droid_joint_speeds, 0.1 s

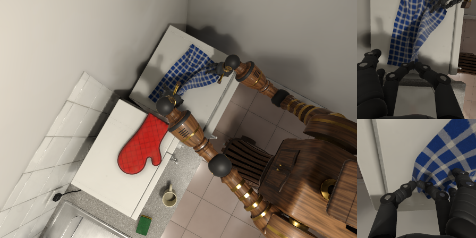R joints 22 20 88 21 -105 -9, 581 -368 55, 10 2 -99, 98 15 10, 0, tips 0 -9 145, 23 78 145, 0 7 147, -23 78 145. L joints 74 -20 31 16 -97 21, 727 -80 279, 1 -39 -92, -100 2 -2, 0, tips 0 4 144, 23 -77 145, 0 -6 148, -23 -78 145. Torso joints 833. Camera 616 99 1385, 4 -8 -100, -88 -48 0

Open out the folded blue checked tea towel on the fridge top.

[-0.07, 0.30, 0.48, 0.50, 0.00, 0.11, 1.00, 0.000, 0.000, 0.000, 0.000, 0.000, 0.000, 0.000, 0.000, 0.000, 0.000, 0.000, 0.000, 0.14, 0.02, 0.11, 0.11, -0.23, 0.08, 1.00, 0.000, 0.000, 0.000, 0.000, 0.000, 0.000, 0.000, 0.000, 0.000, 0.000, 0.000, 0.000, 0.001]
